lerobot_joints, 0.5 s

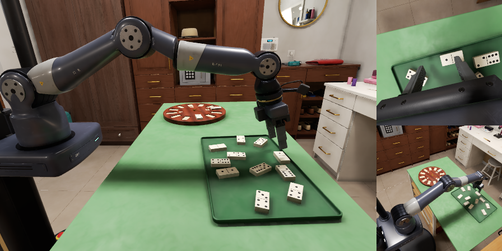R joints 1 76 22 2 66 -6, 795 1 56, 27 3 -96, 9 -100 0, 64. Torso joints 505. Base. Camera 583 -564 316, -9 93 -35, 100 8 -4
{"j1.pos": 0.5, "j2.pos": 75.7, "j3.pos": 22.4, "j4.pos": 2.0, "j5.pos": 66.3, "j6.pos": -6.3, "grip.pos": 58, "t1.pos": 505.0, "forward.pos": 0.0, "left.pos": 0.0, "turn_left.pos": 0.0}

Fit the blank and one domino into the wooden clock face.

{"j1.pos": 3.0, "j2.pos": 79.2, "j3.pos": 16.6, "j4.pos": 2.4, "j5.pos": 68.3, "j6.pos": -8.1, "grip.pos": 58, "t1.pos": 505.0, "forward.pos": 0.0, "left.pos": -0.1, "turn_left.pos": 0.0}
